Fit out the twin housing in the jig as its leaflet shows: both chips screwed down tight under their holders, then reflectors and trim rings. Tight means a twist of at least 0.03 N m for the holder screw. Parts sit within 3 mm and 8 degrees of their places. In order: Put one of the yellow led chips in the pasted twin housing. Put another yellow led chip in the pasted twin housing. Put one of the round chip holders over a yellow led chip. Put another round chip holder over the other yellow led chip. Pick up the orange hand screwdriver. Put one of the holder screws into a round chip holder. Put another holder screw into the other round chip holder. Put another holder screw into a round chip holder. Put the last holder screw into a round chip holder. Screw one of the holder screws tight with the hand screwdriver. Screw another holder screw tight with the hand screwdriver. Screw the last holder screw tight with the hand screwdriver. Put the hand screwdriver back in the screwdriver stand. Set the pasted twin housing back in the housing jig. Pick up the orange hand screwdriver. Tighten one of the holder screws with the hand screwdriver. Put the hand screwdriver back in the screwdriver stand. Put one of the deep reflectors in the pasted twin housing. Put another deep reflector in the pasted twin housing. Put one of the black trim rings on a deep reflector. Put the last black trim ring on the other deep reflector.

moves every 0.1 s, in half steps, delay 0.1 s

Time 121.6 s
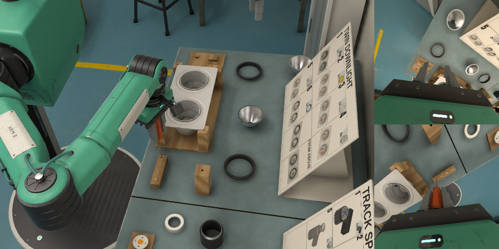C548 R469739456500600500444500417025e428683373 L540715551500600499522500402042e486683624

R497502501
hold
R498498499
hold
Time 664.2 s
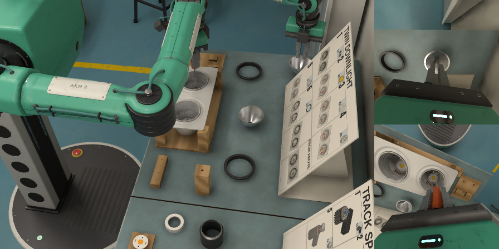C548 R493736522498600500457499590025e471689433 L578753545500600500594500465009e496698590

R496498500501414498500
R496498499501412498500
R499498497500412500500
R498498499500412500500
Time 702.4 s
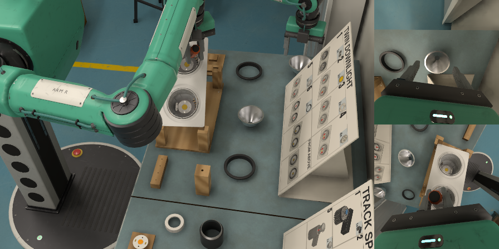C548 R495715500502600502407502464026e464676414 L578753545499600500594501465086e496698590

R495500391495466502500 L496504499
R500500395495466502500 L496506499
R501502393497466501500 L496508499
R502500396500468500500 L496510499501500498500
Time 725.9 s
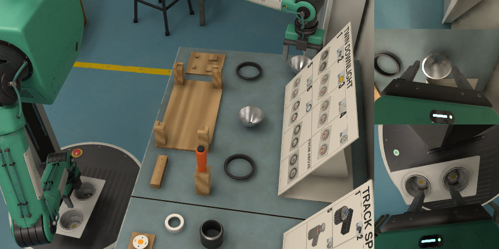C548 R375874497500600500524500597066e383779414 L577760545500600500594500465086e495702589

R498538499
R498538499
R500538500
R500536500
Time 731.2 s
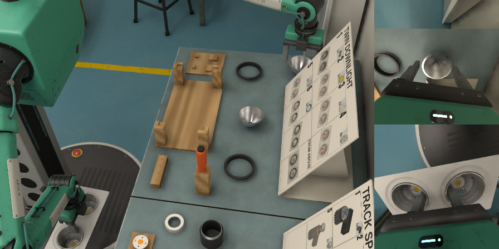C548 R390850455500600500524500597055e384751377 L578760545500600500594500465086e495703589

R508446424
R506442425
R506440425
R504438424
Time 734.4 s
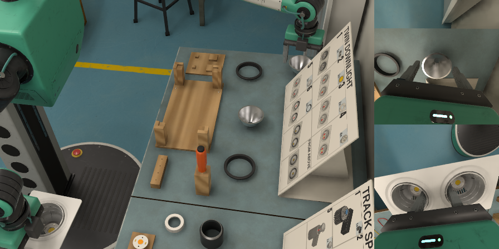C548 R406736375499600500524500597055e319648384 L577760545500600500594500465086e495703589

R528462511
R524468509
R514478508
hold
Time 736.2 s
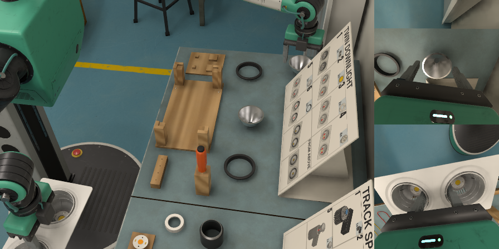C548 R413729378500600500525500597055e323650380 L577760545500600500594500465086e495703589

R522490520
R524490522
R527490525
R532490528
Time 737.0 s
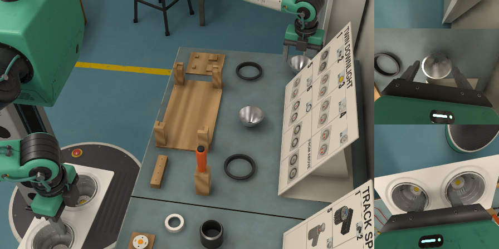C548 R425727388499600500524500597055e335657370 L578760545500600500594500465086e495703589

R541488544
R544490547
R539492543e582622455
R532494538
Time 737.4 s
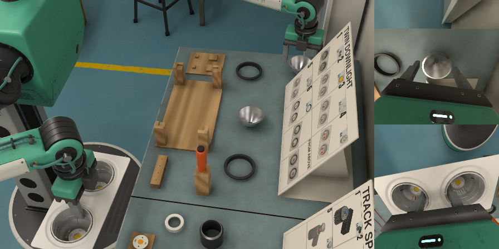C548 R435725396499600499524501597055e349670361 L577760545500600500594500465086e495703589

R530494538e605680479
R535496544e619658497
R544496553e624610508
R545494561500498500500e616560511
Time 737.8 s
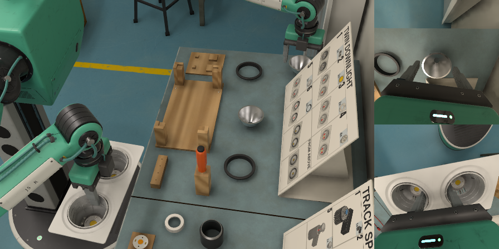C548 R442725404500600500525500597055e369702357 L578760544500600500594500465086e495702589

R544492564e601522510
R538494568501498498500e594506513
R535494570501498498500e590500516
R535494576e589492520
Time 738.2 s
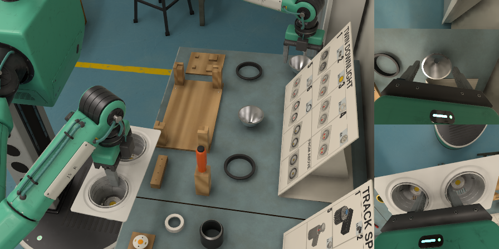C548 R451725417500600500524501597055e391710359 L578760545500600500594500465086e495703590

R534496578502498501500e587486523
R531496579e585478525
R531496581500498500500e584472526
R530494583501498498500e582466532
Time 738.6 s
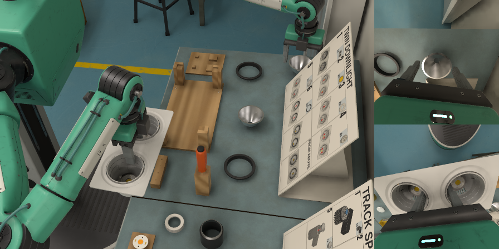C548 R459725433499600500523500597055e409707364 L578760545500600500594500465086e495703590

R531494581e577460534
R531496581500498500500e575456538
R533496580500498500500e574450542 Le502504490
R533496580e569446544
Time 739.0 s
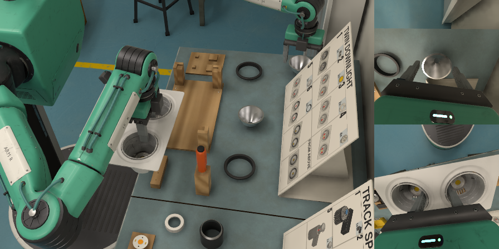C548 R466725450499600500522500598055e426698371 L578760545500600500594500465086e495702590

R534498578503498499500e565454547 Le501510492
R534494578
R531500574500498500500e565490560
R533498575500498500500
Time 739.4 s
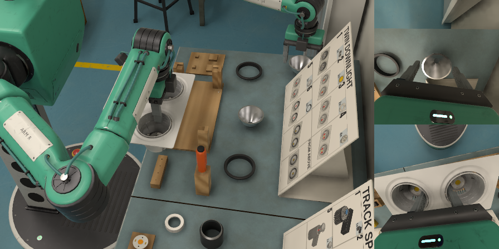C548 R473726466500600500521500598055e440689381 L577761545500600500594500465086e495704590

R530500572
R527500568501498498500
R526502566
R525502563500498500500
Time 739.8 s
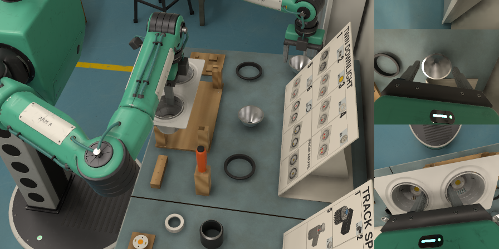C548 R480726482500600500519500598055e453688395 L578760545500600500594500465086e495704590

R524502561e536498555
R524508561
R522516558
R517526550
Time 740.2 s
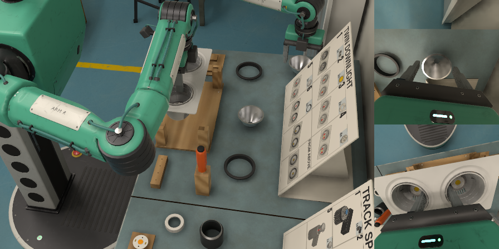C548 R486728495499600500519501598055e461688407 L578760545500600500594500465086e495704590

R513532539
R505536521
R500540506
R498542499
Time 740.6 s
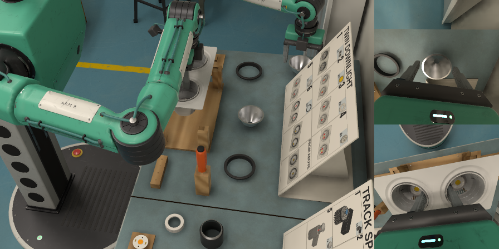C548 R489736503499600500519501598055e465692415 L578760545500600500594500465086e495704590

R498540499e497520497
R496534499
R496530500
R496528499
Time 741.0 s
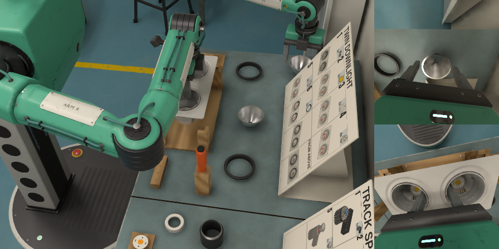C548 R489745504500600500519500598055e464696415 L578760545500600500594500465086e495702590

R498518499
R498514499
R498510499
hold
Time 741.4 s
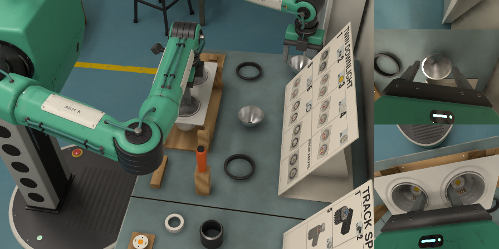C548 R489751504499600500519500598055e464700414 L578760545500600500594500465086e495703590

hold
hold
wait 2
R497496497
hold
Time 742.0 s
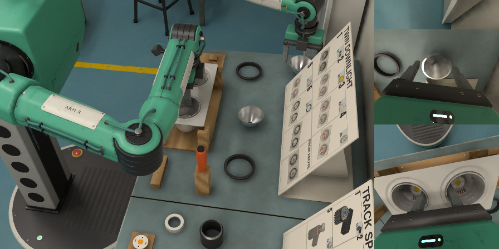C548 R489751504499600500519500598055e464700414 L578760545500600500594500465086e495703590

hold
R496494499
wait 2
R498496499
R498498499
R498500499
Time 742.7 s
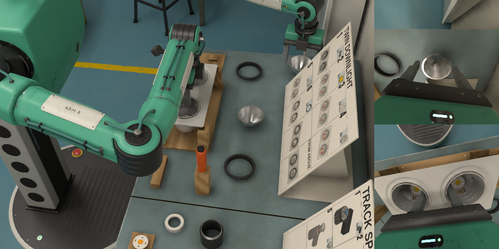C548 R489751503499600500519500598055e464700414 L578760545500600500594500465086e495703590

R498502499
R498502499
R498502499
R498500499
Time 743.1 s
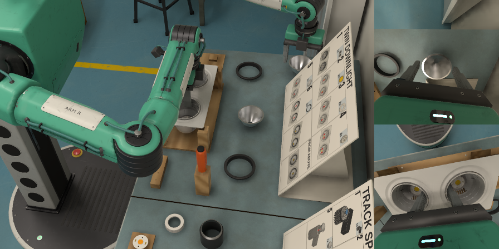C548 R489753503499600500519500598055e464701414 L578760545500600500594500465086e495703590

hold
R498496499
R498498499
hold
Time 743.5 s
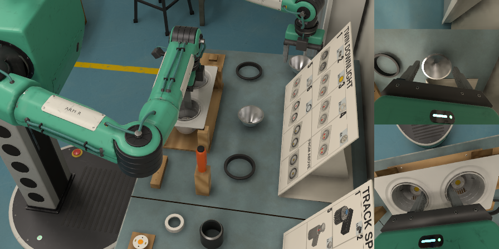C548 R489753503499600500519500598055e464701414 L578760545500600500594500465086e495703590

hold
R498496499
R496498499
hold
R497498501
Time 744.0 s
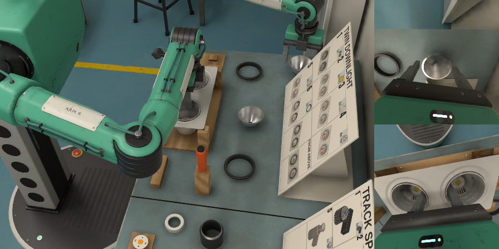C548 R489754503499600500519500598055e463702414 L578760545500600500594500465086e495703590

hold
R497498501
R498498499
hold
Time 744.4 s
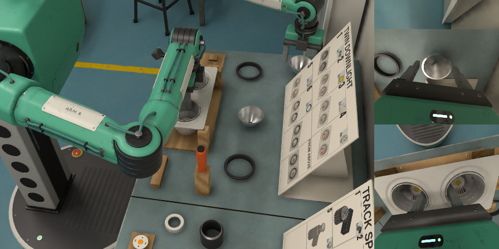C548 R489755503499600500519500598055e463702414 L578760545500600500594500465086e495703590

R498498499
hold
R498500499
hold
R498496499
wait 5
R498498499500500500515
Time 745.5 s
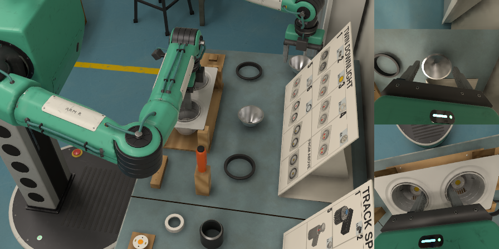C548 R489755503499600500519500598055e463702414 L578760545500600500594500465086e495703590

R498498499500500500511
hold
hold
R496498499
R496488499
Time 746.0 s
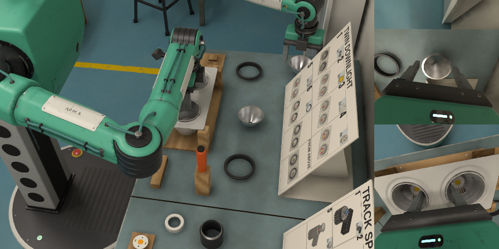C548 R489755503499600500519500598066e463702414 L578760545500600500594500465086e495703590

R498478499
R498468499
R498462499
R497460501
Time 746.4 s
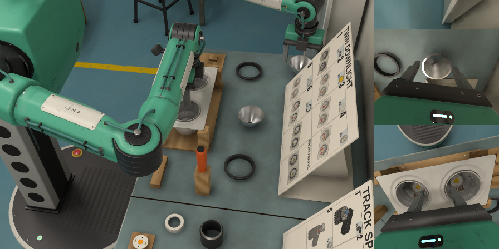C548 R489750503499600500519500598066e464700414 L578760545500600500594500465086e495703590

R497460501
R498464499
R496472499
R498484499
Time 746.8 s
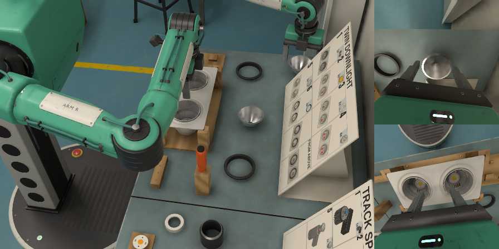C548 R489742503499600500519500598066e464696414 L578760545500600500594500465086e495703590

R498494499
hold
hold
R498484489500502500480 Le502510490
R501470477500504500500
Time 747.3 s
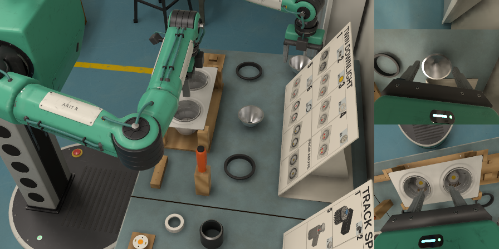C548 R489741503499600500519500598066e464695414 L578760545500600500594500465086e495703590

R501462464500508500500
R502456456501510498500
R503460448500510500500
R504462439500512500500
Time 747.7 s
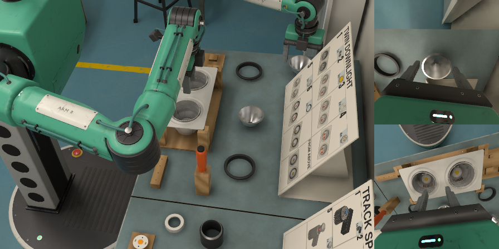C548 R490734496500600500524500597046e462693409 L578760545500600500594500465086e495704590

R505464431500512500500
R506466423500514500500
R507466415500514500500
R507468410500514500500e452468441
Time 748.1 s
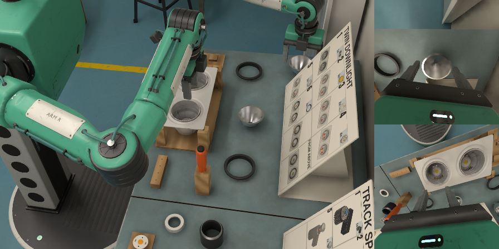C548 R492726482500600500532500595046e455690398 L578760545500600500594500465086e495704590

R508474409500514500500e446458440
R508478409500514500500
R507486410500514500500
R510490414498514499500
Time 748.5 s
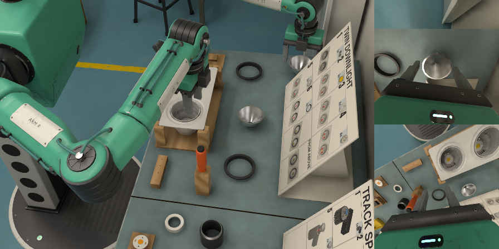C548 R494721463500600501542499591046e444684386 L577761545500600500594500465086e495704590

R508498419498514499500e458502464
R505502427500512500500 Le500498489
R505502433500512500500
R505504438498510499500
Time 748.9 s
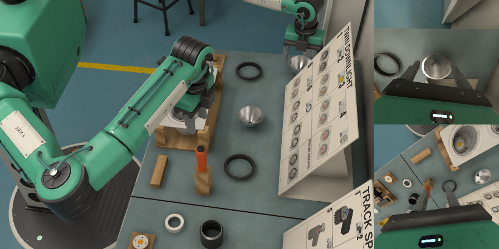C548 R496721446500600501551499586046e435684377 L578760545500600500594500465086e495705590

R501508447498508499500
R503506458500506500500
R501502477500504500500
hold
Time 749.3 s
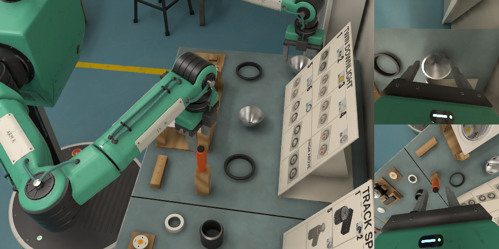C548 R497722434500600501556499583046e429685373 L578760545500600500594500465086e495704590

hold
hold
hold
hold
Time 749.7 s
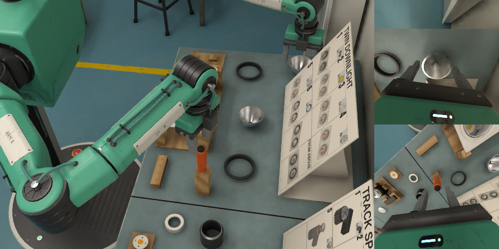C548 R497722433500600500557500583046e428685372 L578760545500600500594500465086e495704590

R499498504
hold
R499498504
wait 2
R499508502500500500492
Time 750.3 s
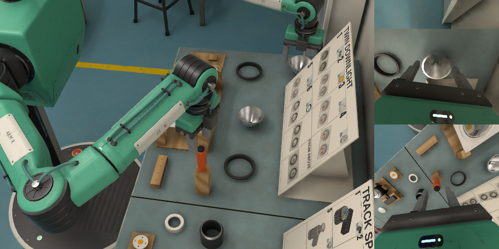C548 R497722433500600500556500583046e428685373 L578760545500600500594500465086e495704590

R499518502
R499528502
R500534500
R498538499
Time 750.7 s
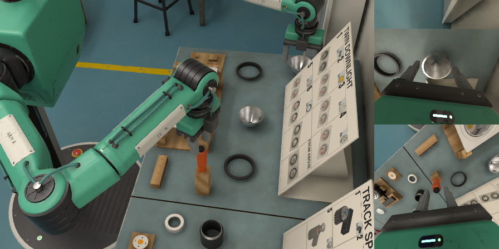C548 R497726433500600500556500583038e428687372 L578760545500600500594500465086e495704590

R498540499
R497540501498502499500
R497540501
R497540501
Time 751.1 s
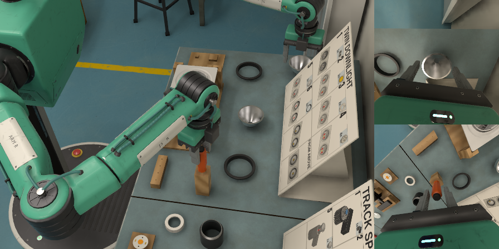C548 R497735433500600500557500582038e428691372 L578760545500600500594500465086e495704590

R498536499
R497528501
R497522501
R497512501
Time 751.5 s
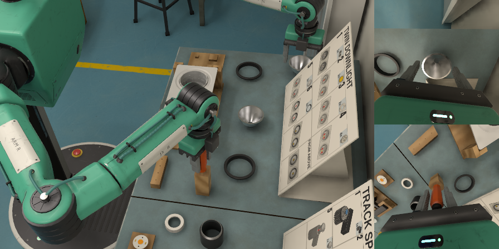C548 R497743433500600500557500582038e427694372 L578760545500600500594500465086e495704590

hold
hold
hold
R499496502500500500462
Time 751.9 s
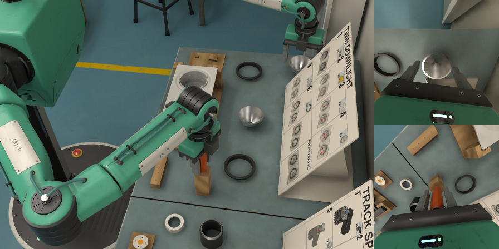C548 R497744433500600500557500582038e427695372 L578760545500600500594500465086e495704590

hold
hold
R497498501
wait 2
R497490501
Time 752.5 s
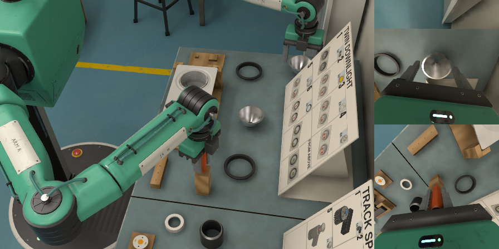C548 R497744433500600500557500582025e427695372 L578760545500600500594500465086e495704590

R499482502
R499470502
R497462501
R497450501e507476505
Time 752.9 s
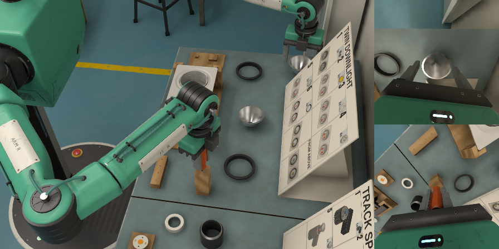C548 R497740433500600500557500582025e428694372 L578760545500600500594500465086e495704590

R499444502 Le502500490
R499442502e509474506
R497446503 Le502510490
R499440504e508470507
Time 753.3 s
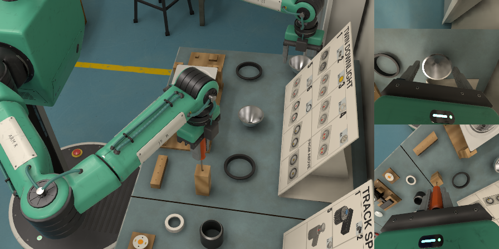C548 R497729433500600500557500582025e428690372 L578760545500600500594500465086e495704590

R497452503
R499452502
R496462505
R494470515
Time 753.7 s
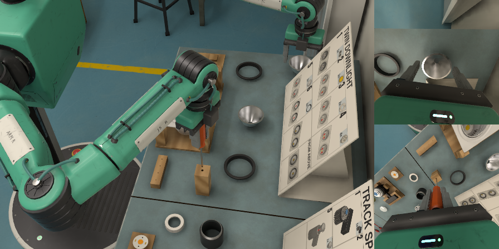C548 R497719433500600500557500582025e429684373 L578760545500600500594500465086e495704590

R492476527
R489484545
R484492558
R481496570
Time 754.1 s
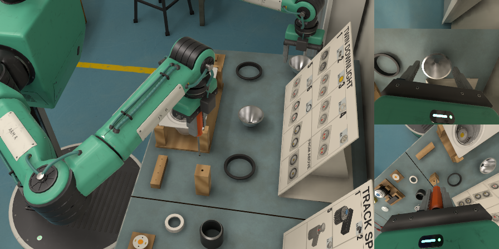C548 R496715440500600500557500582025e432682375 L578760545500600500594500465086e495704590

R480498578e538490530
R478498584
R477498587
R477500586
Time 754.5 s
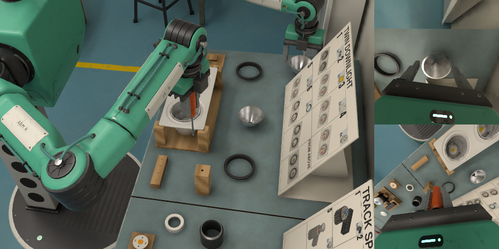C548 R492715457500600499557500582025e439680381 L578760545500600500594500465086e495704590

R481500581
R484504575
R483506571e537494542
R484512558
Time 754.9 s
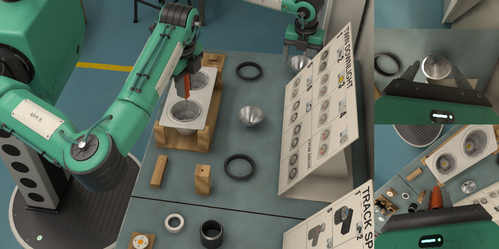C548 R488716473500600499557501582025e448679390 L578760545500600500594500465086e495704590

R486518546
R491528533
R494534521
R495538513
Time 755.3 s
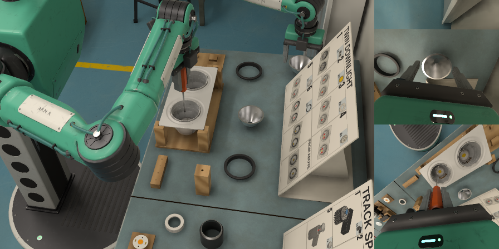C548 R486721482500600499557501582025e453680397 L578760545500600500594500465086e495704590

R494540509
R497538503
R497532501
R498526499
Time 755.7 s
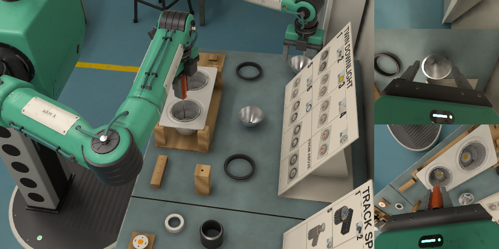C548 R486729484500600500557500582025e454685397 L578760545500600500594500465086e495704590

R496522499
R498516499
R498512499
hold
